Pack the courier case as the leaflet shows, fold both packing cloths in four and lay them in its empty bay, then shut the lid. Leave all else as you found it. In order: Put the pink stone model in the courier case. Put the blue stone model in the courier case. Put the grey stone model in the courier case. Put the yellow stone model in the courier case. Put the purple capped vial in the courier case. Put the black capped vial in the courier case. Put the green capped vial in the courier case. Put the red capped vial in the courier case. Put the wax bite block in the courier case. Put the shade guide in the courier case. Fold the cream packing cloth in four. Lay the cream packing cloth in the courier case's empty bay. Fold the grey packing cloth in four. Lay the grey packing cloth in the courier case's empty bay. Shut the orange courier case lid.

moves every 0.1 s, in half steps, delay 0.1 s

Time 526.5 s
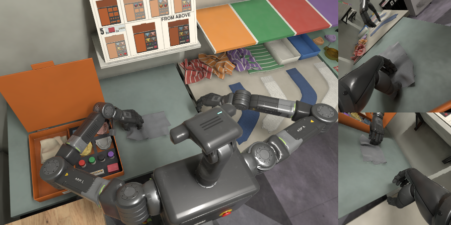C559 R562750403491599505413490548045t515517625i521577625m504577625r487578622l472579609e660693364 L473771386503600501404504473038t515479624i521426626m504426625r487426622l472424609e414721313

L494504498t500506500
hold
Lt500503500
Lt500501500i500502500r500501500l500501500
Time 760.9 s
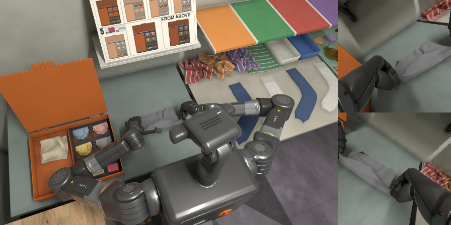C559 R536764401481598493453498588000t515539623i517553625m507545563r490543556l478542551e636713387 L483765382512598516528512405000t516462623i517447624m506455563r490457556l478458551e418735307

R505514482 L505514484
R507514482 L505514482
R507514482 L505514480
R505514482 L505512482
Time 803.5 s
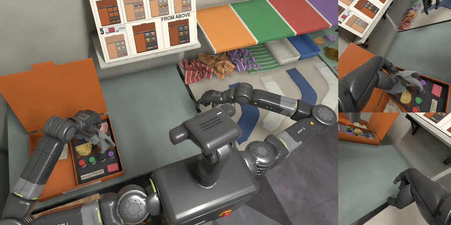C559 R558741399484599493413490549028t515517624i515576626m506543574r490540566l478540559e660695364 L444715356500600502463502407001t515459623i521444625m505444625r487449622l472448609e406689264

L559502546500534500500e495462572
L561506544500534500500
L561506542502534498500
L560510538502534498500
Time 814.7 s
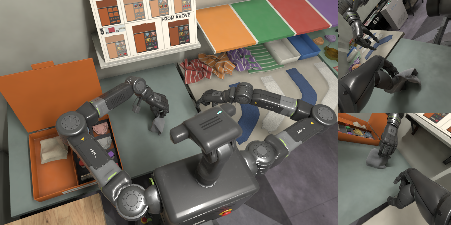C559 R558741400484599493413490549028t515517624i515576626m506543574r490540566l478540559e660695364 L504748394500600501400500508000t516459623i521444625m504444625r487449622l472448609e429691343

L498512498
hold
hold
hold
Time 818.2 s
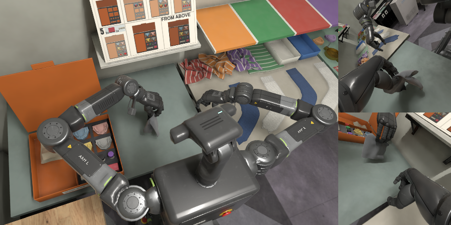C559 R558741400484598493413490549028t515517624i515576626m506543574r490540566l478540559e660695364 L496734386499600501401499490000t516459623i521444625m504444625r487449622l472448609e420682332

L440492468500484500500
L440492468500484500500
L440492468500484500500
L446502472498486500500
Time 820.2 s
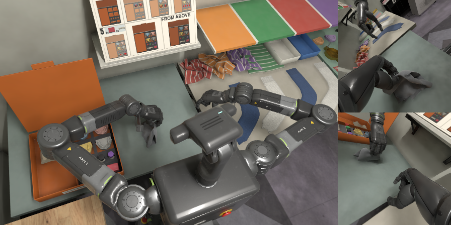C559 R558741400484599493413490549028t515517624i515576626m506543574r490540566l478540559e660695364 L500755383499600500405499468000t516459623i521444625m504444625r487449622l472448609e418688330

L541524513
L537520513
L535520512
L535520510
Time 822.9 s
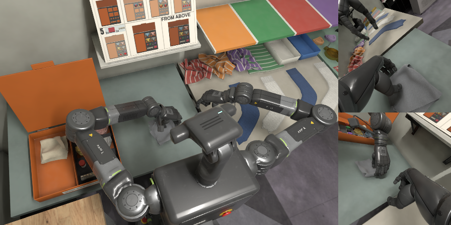C559 R558741400484599493413490549028t515517624i515576626m506543574r490540566l478540559e660695364 L520767390499600501405500468042t515482624i521425625m504424625r487424622l473422609e434693347

L494466498
L494466498
L492468495500498500500
L486468495500496500500e489476489
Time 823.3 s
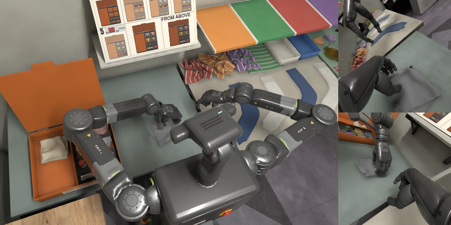C559 R558741400484599493413490549028t515517624i515576626m506543574r490540566l478540559e660695364 L519761390499600501405500468042t515482624i521425625m504424625r487424622l473422609e432690346

L468468494500488500500e476470476
L451470491500482500500e464470464
L443470486500478500500
L441470486500478500500
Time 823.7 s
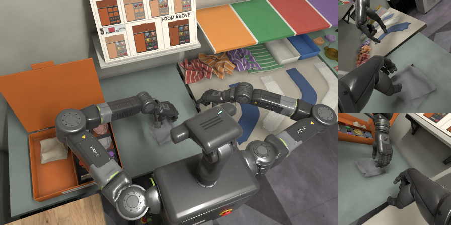C559 R558741400484598493413490549028t515517624i515576626m506543574r490540566l478540559e660695364 L513755389499600501408500461042t515482624i521425625m504424625r487424622l473422609e428685341

L443468486500478500500
L443470486500478500500
L443476488500478500500
L441484488500476500500e473484452
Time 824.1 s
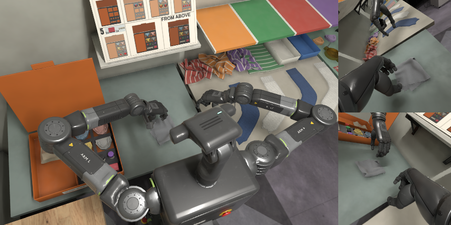C559 R558741400484599493413490549028t515517624i515576626m506543574r490540566l478540559e660695364 L501748387499600501416500446042t515482624i521425625m504424625r487424622l473422609e419680330

L439492490500476500500e475486452
L437496490500474500500
L435498490500474500500
L437496490500474500500
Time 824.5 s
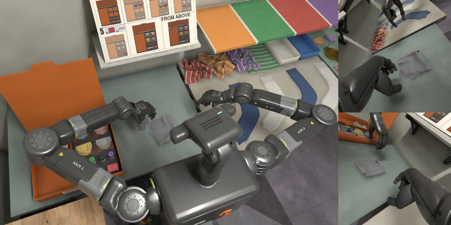C559 R558741400484599493413490549028t515517624i515576626m506543574r490540566l478540559e660695364 L488747385499600501427500432042t515482624i521425625m504424625r487424622l473422609e413678319

L439498490500474500500
L443498490500476500500
L462500493498484500500
hold
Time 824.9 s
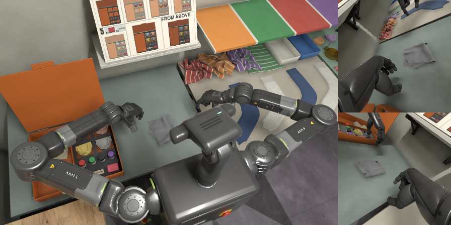C559 R558741400484599493413490549028t515517624i515576626m506543574r490540566l478540559e660695364 L475746383500600501441501419042t515482624i521425625m504424625r487424622l473422609e408679308

L498500500
hold
hold
Lt500503501i499496501m500504498r500501500
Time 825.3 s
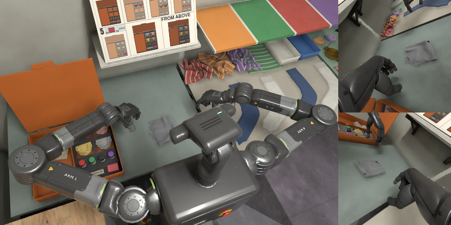C559 R558741400484599493413490549028t515517624i515576626m506543574r490540566l478540559e660695364 L473746382500600500444500417042t515482624i521425625m504424625r487424622l473422609e408680307

Lt500512502i498486502m500520487r501512496l501507499
Lt500523501i496477500m501527471r502532475l504524491
Lt500526498i495475497m502526456r502535455l506538470
Lt500519497m502514466r502521456l505531456
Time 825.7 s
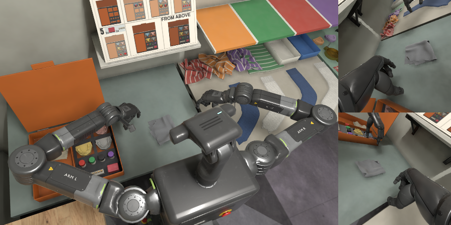C559 R558741400484599493413490549028t515517624i515576626m506543574r490540566l478540559e660695364 L473746382500600500443500418056t515498626i518407627m505448605r488448608l475438605e408680307

Lr501506472l502515462
Lm500502493l500501479
Lm500500495l500499493
Lr500499495l501499497
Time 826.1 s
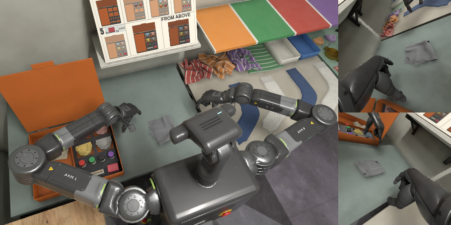C559 R558741400484599493413490549028t515517624i515576626m506543574r490540566l478540559e660695364 L473746382500600500443500418071t515512623i515395624m506457577r490461571l478461562e408680307

hold
hold
R494500500i499499500 Li500502501
R468504498502500496500t500505501i499495500 L496498500t501494501i500511501
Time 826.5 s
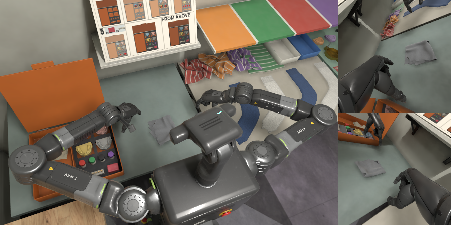C559 R558741400484599493413490549028t515517624i515576626m506543574r490540566l478540559e660695364 L473746382500600500443500418071t515512623i515395624m506457574r490460566l479461560e408680307

R440508496502498494500e454502565 L492500499502498500500t501489501i500517501
R426510497503496492500t500505500i500495500 L490500499500496500500t500488501
R424510499505496492500i501496499 L490500499500496500500t500487500i500511500
R424512497505498492500t501507498i501491498m500500498r500500499l501500499 L492500499500496500500t500487500i500512500e500496498
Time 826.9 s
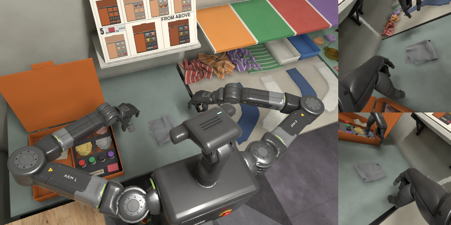C559 R546743399489599494412493547020t515522625i515572626m506543574r490540566l478540559e652696376 L472747382499600500445500417052t515501624i515411625m506457574r490460566l479461560e408680306

R426512497505498492500t500501500i500499500m500501500r500500501l501499501 L492500497t500487500i500513500e500494496
R424512495502496494500m500500501 L492500497500498500500t500487500i500505500
R428512495502496494500m500500501r500500501 L492500497500496500500t500490500i500505500
R434516494504498494500 L492500497500496500500t500498500i500504500
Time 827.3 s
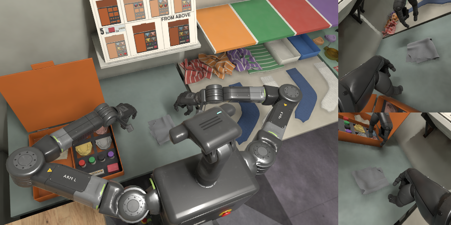C559 R530746399494600496411497545018t515524624i515570625m506543574r490540566l479539560e636698390 L470747383500600500447500415031t515486624i515423625m506457574r490460566l479461560e407679305

R440520492 L492500497500496500500i500501500
R444520492502500498500 L492500497t500498500i500501500
R446520492502498496500 L492500497502496500500t500493499i500506499m500500499r500500499l500500499
R446522492504498496500 L492500499t500498500i500501500m500499500r500501500l500501500
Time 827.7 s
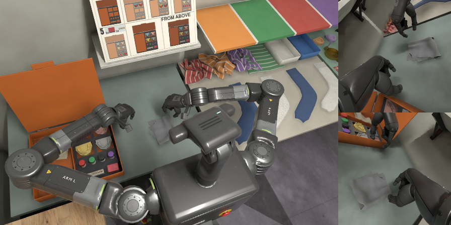C559 R517750398498600498410499544018t515523624i515570626m506543574r490540567l479539560e620701398 L468748382500600500449500414027t515483624i515425625m506457574r490460566l479461560e407680304

R446524492 L494500500500496500500t500497500i500503500r500500499l500501500
R448524495502500498500 L494500500t500501501i500497501m500500501r500500501
R452524495502500498500 L494500498500498502500r500499500
R464524496502500498500 L494502498500496500500t500501500l500499500
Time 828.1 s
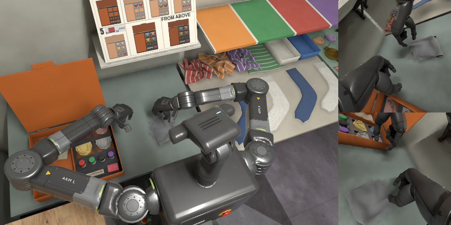C559 R506756397500600499410500543018t515523624i515570626m506543574r490540567l479539560e607704401 L467748383500600501451500413023t515480624i516427625m506456574r490460566l479462560e407680303

R478526495 L494500498500496500500
R486526497 L494500498
R490524497 L496500500500498500500
R494514500 L498500500500498500500
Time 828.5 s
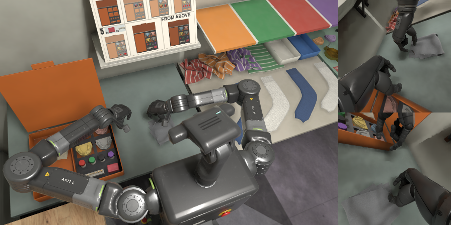C559 R501762396501600500410501543018t515523624i515570626m506543574r490540567l479539560e600708402 L465749382500600500453500412024t515481624i516426626m506457574r490459566l478461560e406681302

hold
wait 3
L504498498
R506498500 L506496498
R506496500
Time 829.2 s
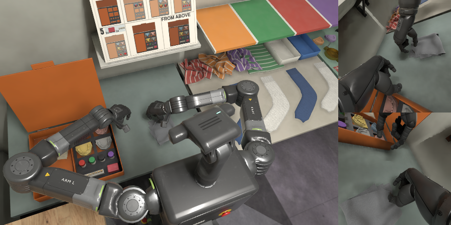C559 R500763396501600500410501543018t515523624i515570626m506543574r490540567l479539560e599709402 L464749382500600500454500411024t515481624i516426626m506457574r490459566l478461560e406681301

hold
hold
hold
R500508498
R500516498
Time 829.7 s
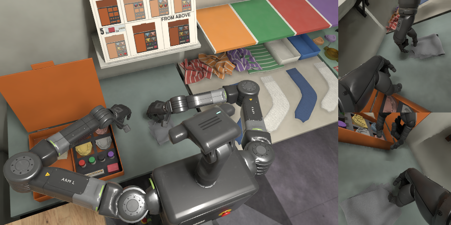C559 R500763396501600500410501543018t515523624i515570626m506543574r490540567l479539560e600709402 L465749382500600500453500411024t515481624i516426626m506457574r490459566l478461560e406681302

R500520498
R500520498
R500520498
R500516498
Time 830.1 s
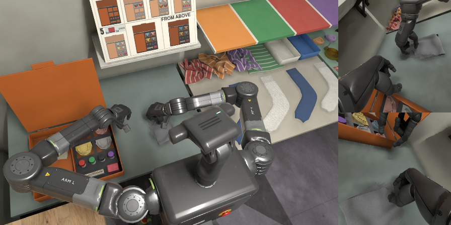C559 R500767396501600500410501543018t515523624i515570626m506543574r490540567l479539560e599711401 L465749382500600500453500411024t515481624i516426626m506457574r490459566l478461560e406681302

R500508498
hold
hold
Rt500504500i500497500
Rt500506500i500495500
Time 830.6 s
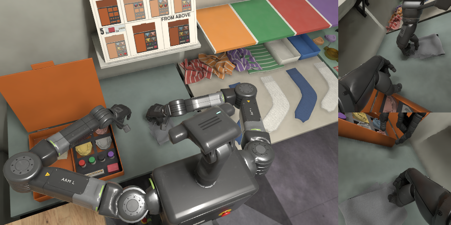C559 R500770396501600500410501543018t515523624i515570626m506543574r490540567l479539560e599713401 L465749382500600500453500411024t515481624i516426626m506457574r490459566l478461560e406681302

Ri500494500
Rt500505500i500494500
Rt500504500i500494500
Rt500502500i500497500
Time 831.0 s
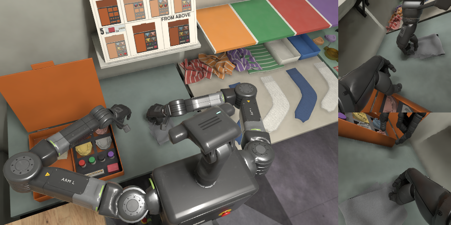C559 R500770396501600500410501543009t515530624i515564626m506543574r490540567l479539560e599713401 L465749382500600500453500411024t515481624i516426626m506457574r490459566l478461560e406681302

Rt501504499i501494499m500500499r500500499l500501499
Rt500502500i500499500m500500501
Rt500503499i500496499m500501500
Rt499500500i500501500m500500501l500500501
Ri500501500
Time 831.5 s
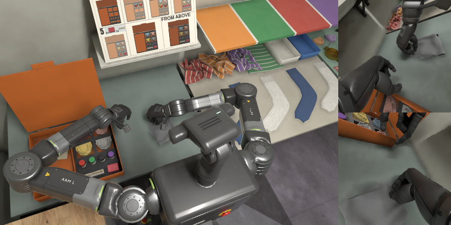C559 R500770396501600500410501543002t515534624i516559625m506544574r490540566l479540559e599713401 L465749382500600500453500411024t515481624i516426626m506457574r490459566l478461560e406681302

Rt500499501
hold
Rt500502500i500498500
Rt500506500i500496500
Ri500496500
Rt500505500i500495500
Rt500505500i500495500
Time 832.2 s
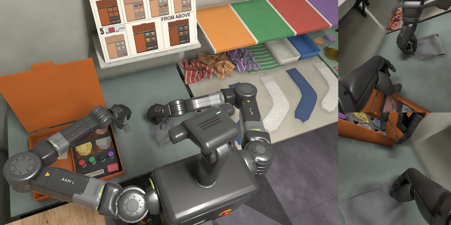C559 R500770396501600500410501543000t515537625i516557625m506543575r490540566l479539560e599713401 L465749382500600500453500411024t515481624i516426626m506457574r490459566l478461560e406681302

Rt500505500i501495500
Rt500506500i501494499
Rt500507499i501493498
Ri500496499
